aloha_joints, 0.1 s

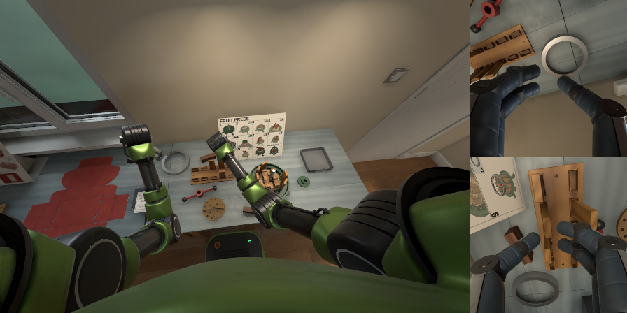R joints -30 18 84 -20 -70 -148, 576 27 170, -3 -1 -100, -100 1 3, 19, tips 0 -18 145, 12 18 147, -12 18 147. L joints 10 10 120 -26 -98 -134, 527 336 309, 14 -9 -99, 43 90 -2, 20, tips 0 19 145, 12 -18 146, -12 -18 146. Torso joints 740. Base. Head -6 59. Camera 102 -5 950, 51 -5 -86, -10 -99 0
[0.180, 0.178, 2.095, -0.456, -1.709, -2.334, 0.16, 0.000, 0.019, 0.145, 0.012, -0.018, 0.146, -0.012, -0.018, 0.146, -0.527, 0.319, 1.474, -0.354, -1.215, -2.584, 0.15, 0.000, -0.018, 0.145, 0.012, 0.018, 0.147, -0.012, 0.018, 0.147, 0.740, 0.000, 0.000, 0.000, -0.101, 1.029]

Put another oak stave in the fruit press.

[0.297, 0.209, 2.061, -0.447, -1.673, -2.350, 0.16, 0.000, 0.019, 0.146, 0.012, -0.017, 0.146, -0.012, -0.017, 0.146, -0.538, 0.325, 1.335, -0.360, -1.078, -2.548, 0.15, 0.000, -0.019, 0.145, 0.012, 0.018, 0.147, -0.012, 0.018, 0.147, 0.740, 0.000, 0.000, 0.000, -0.101, 1.029]
